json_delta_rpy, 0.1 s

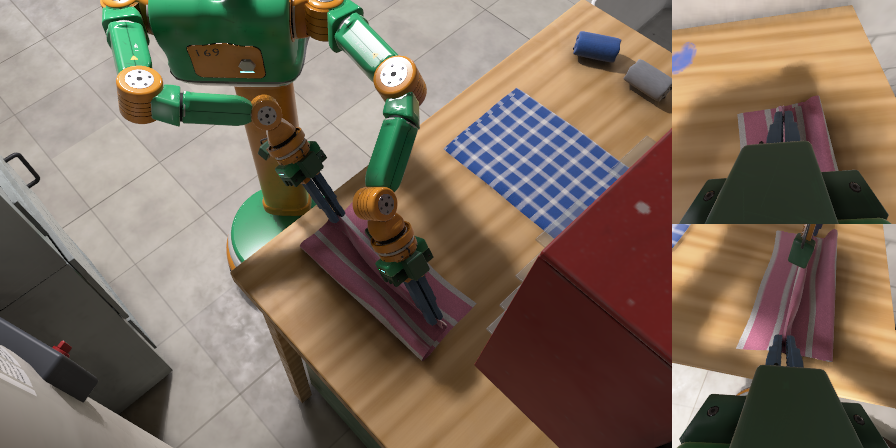R 363 211 938, 41 52 -75, 79 -61 1, 6. L 554 385 938, 49 46 -74, 68 -73 0, 2. Camera 919 276 1906, -48 -6 -87, -6 100 -3

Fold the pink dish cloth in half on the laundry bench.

{"right": {"position": {"x": -2.6, "y": 2.5, "z": -1.6}, "rotation": {"roll": 0.1, "pitch": 0.2, "yaw": 0.5}, "grip": 0.00}, "left": {"position": {"x": -2.3, "y": 2.4, "z": -1.8}, "rotation": {"roll": -0.1, "pitch": 0.1, "yaw": 0.3}, "grip": 0.00}}
